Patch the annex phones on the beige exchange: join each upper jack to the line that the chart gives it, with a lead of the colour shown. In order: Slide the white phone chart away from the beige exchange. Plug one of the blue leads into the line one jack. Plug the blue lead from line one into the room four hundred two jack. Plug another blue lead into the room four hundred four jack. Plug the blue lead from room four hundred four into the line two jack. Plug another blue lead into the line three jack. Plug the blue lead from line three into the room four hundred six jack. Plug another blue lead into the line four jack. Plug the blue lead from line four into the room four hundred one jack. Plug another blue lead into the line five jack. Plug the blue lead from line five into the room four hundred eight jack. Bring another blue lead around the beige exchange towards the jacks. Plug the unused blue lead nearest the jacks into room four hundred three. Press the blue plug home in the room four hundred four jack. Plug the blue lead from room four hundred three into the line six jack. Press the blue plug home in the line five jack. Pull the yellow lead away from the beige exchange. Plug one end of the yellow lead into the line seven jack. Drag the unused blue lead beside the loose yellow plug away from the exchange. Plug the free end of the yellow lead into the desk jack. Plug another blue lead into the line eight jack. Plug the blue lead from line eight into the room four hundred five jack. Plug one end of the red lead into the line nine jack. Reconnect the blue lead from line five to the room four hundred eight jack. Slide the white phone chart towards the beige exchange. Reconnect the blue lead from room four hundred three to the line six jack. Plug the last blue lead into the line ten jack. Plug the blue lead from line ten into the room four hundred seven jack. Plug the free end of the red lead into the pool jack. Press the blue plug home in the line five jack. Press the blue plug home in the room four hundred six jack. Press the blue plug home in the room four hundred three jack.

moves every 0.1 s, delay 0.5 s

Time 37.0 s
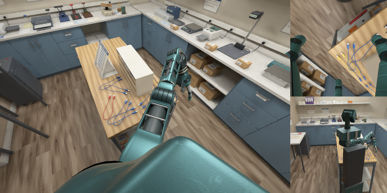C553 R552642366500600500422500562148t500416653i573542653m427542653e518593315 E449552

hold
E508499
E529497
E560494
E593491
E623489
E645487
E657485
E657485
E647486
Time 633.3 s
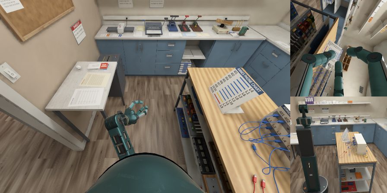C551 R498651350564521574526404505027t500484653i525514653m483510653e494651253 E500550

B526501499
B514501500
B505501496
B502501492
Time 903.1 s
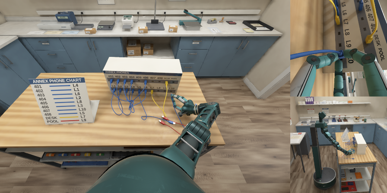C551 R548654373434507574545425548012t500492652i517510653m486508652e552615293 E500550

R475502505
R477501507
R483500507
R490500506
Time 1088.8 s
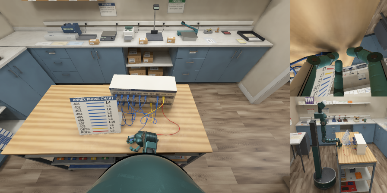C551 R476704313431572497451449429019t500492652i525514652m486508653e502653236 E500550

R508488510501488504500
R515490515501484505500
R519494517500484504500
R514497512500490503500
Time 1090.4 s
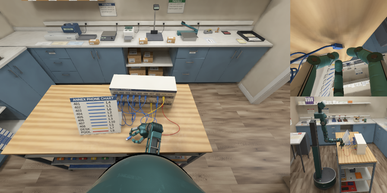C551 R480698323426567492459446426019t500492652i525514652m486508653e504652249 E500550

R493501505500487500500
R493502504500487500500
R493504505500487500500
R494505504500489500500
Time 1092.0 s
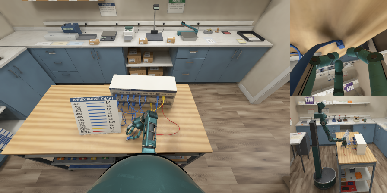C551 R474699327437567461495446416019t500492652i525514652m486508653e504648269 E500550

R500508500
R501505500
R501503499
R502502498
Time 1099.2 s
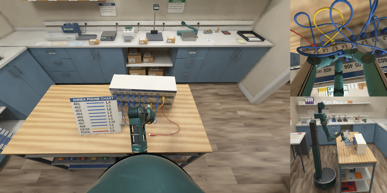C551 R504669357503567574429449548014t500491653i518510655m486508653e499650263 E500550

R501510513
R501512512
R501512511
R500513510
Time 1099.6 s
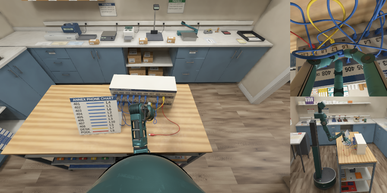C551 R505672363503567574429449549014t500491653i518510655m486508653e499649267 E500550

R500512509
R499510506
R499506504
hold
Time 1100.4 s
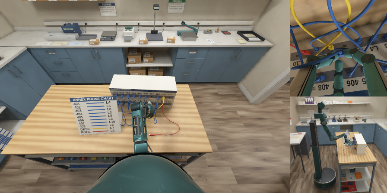C551 R505681371503567574429449549014t500491653i518510655m486508653e499647273 E500550

R500503504
R499506506
R498508507
R497509508
R497509507
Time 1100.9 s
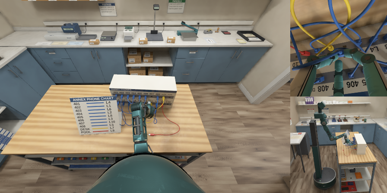C551 R505682372503567574429449548014t500491653i518510655m486508653e499647273 E500550

R497509507
R497509506
R496508507
R497507507
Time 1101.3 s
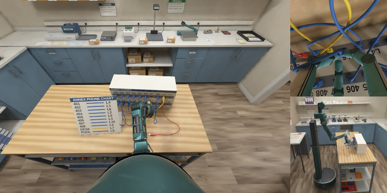C551 R505684374503567574429449549014t500491653i518510655m486508653e498646275 E500550

R498506506
R499505504
R499502502
hold
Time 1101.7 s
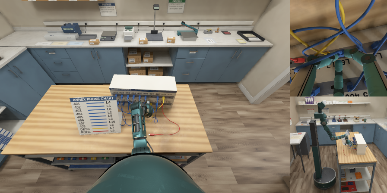C551 R503688377503567574429449549014t500491653i518510655m486508653e498645277 E500550

hold
hold
hold
R500500502500500501500
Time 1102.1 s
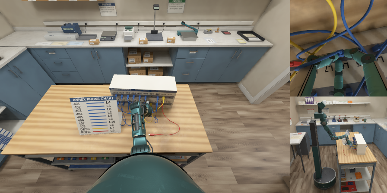C551 R503690379503567574429449548014t500491653i518510655m486508653e497644279 E500550

R501500504500500502500
R501500505
R501500504
R501500502
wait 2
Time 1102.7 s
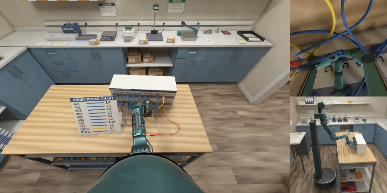C551 R502690380502567574429449548014t500491653i518510655m486508653e497644280 E500550

hold
hold
hold
R500500501
R500500502
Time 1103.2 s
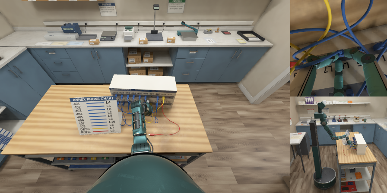C551 R503690381502567574430448548014t500491653i518510655m486508653e498643281 E500550

R500500503
R500499504
hold
hold
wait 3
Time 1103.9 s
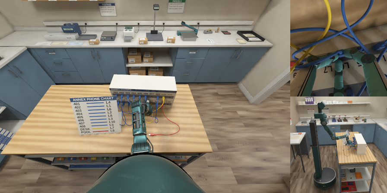C551 R503690381502567574430448548014t500491653i518510655m486508653e497643282 E500550

R501500502
R501500503
R501500504
R500500504
hold
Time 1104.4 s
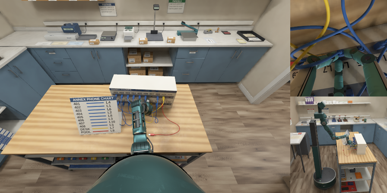C551 R503690382502567574430448548014t500491653i518510655m486508653e497642282 E500550

hold
hold
R500500501
hold
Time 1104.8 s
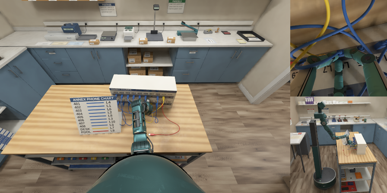C551 R503690383502567574430448548014t500491653i518510655m486508653e498642283 E500550

hold
Rt500490500i504503500
Rt500489498i508504500
Rt500489497i510506500
Rt500494500i506503500
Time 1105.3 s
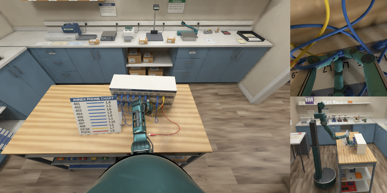C551 R503690383501567574430448548014t500491653i518510655m486508653e497642283 E500550

Rt500501502i500500499
Rt500504502
Ri498499499
hold
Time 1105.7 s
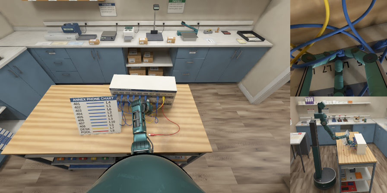C551 R503690383502567574430448548023t500483651i522513654m486508653e497642283 E500550

hold
R500501497i500500499
R499501494500499500500
R497502492500497500500
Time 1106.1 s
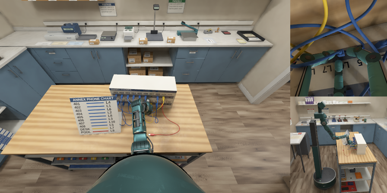C551 R503690383502567574430448548025t500483653i524514654m486508653e497642283 E500550

R497503493500496500500
R497504494500496500500
R498504496500497500500
R499502499500498500500t500501500
hold
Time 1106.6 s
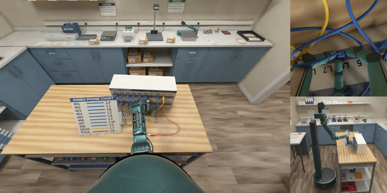C551 R503690381501567574429448548023t500484652i524514652m486508653e498643282 E500550

hold
hold
hold
hold
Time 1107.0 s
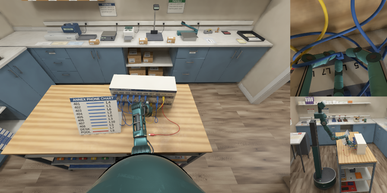C551 R501692379497567574427448544023t500484653i523514652m486508653e498644279 E500550

R500502499502500501500t500499500
R500504498504500503500
R500506497504501504500
R500505497504501504500
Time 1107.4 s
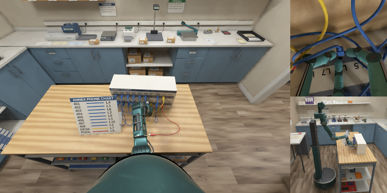C551 R501692380497567574427448544022t500485652i523514652m486508653e498644279 E500550

hold
R500502499502500501500
hold
hold
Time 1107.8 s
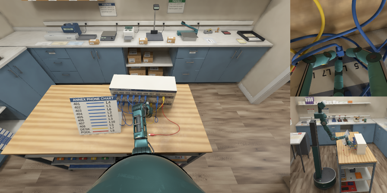C551 R502693379495564576428444542023t500484652i523514652m486508653e499645277 E500550

hold
hold
R499499502498500498500
R499498503496500496500
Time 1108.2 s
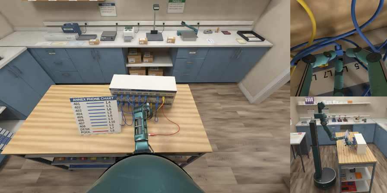C551 R501694379493562578431441541023t500484652i523513652m486508653e499646275 E500550

R498498505495500496500
R498498505496500496500
R499498505496500496500
R500499504496501496500
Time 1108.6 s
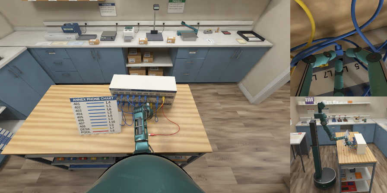C551 R501694379493562578431441541023t500484652i523513652m486508653e499646275 E500550

R499498505496501496500
R499498504496501496500
R499499504497500497500
R499500502
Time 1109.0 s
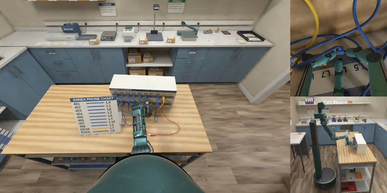C551 R501693380497567574427448544023t500484653i524514652m486508653e498644279 E500550

hold
hold
R500501500500501501500
R500502499499501502500
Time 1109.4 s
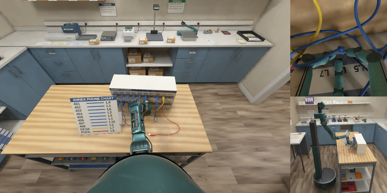C551 R501692381501571570425454547023t500484653i524514652m486508653e496642283 E500550

R500503499499501503500
R500504499498500503500
R500505498498500504500
R500505499498500504500
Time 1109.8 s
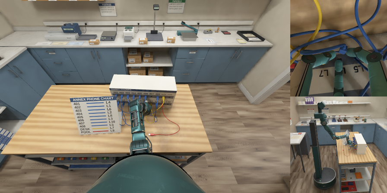C551 R501692381502572570424455547024t500484653i524514652m486508653e496641284 E500550

R500505499498500503500
R500504500498500502500
hold
hold
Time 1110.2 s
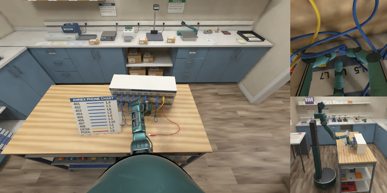C551 R501693381499573568426453549023t500484653i523513652m486508653e497641284 E500550

R499501499500500500500
hold
hold
hold
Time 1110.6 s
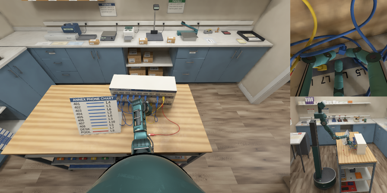C551 R501695380496575567429451550023t500484653i523513652m486508653e498641285 E500550

Ri493496501
hold
hold
hold
hold
